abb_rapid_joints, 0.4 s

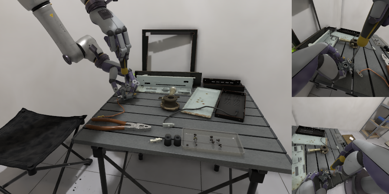R joints -26 89 41 130 -83 -26, 564 25 181, 22 2 -97, -20 -98 -7, 14, tips 14 35 136, 24 69 138, 6 63 138, -11 28 71. L joints 17 95 61 -112 -35 83, 602 62 23, -30 -55 -78, -88 48 0, 30, tips 17 -29 136, 24 -73 137, 5 -79 137, -11 -28 70. Camera 145 -487 320, 66 63 -40, 69 -72 -1
T_ROB_R: MoveAbsJ [-26.4,88.9,40.7,130.2,-82.9,-26.4], vmax, fine, tool0;
T_ROB_R: g_MoveTo 14.1;
T_ROB_R: Set_thumb [14.1,35.0,136.4];
T_ROB_R: Set_index [24.0,68.5,138.0];
T_ROB_R: Set_middle [5.5,62.8,137.6];
T_ROB_R: Set_ring [-11.0,27.6,70.6];
T_ROB_L: MoveAbsJ [17.0,94.6,61.5,-111.7,-34.8,83.1], vmax, fine, tool0;
T_ROB_L: g_MoveTo 30.5;
T_ROB_L: Set_thumb [16.7,-29.0,136.2];
T_ROB_L: Set_index [24.5,-73.3,136.9];
T_ROB_L: Set_middle [5.5,-78.7,137.3];
T_ROB_L: Set_ring [-11.0,-28.0,70.4];

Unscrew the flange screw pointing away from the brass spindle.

T_ROB_R: MoveAbsJ [-26.5,89.8,38.0,131.3,-85.2,-25.3], vmax, fine, tool0;
T_ROB_R: g_MoveTo 0.3;
T_ROB_R: Set_thumb [18.8,56.2,129.2];
T_ROB_R: Set_index [23.0,50.2,131.5];
T_ROB_R: Set_middle [5.5,60.3,136.4];
T_ROB_R: Set_ring [-10.9,27.4,70.8];
T_ROB_L: MoveAbsJ [17.1,95.2,61.1,-111.6,-34.6,82.8], vmax, fine, tool0;
T_ROB_L: g_MoveTo 15.3;
T_ROB_L: Set_thumb [13.2,-48.5,130.7];
T_ROB_L: Set_index [25.5,-69.3,135.9];
T_ROB_L: Set_middle [4.5,-62.1,131.3];
T_ROB_L: Set_ring [-11.0,-28.5,70.6];
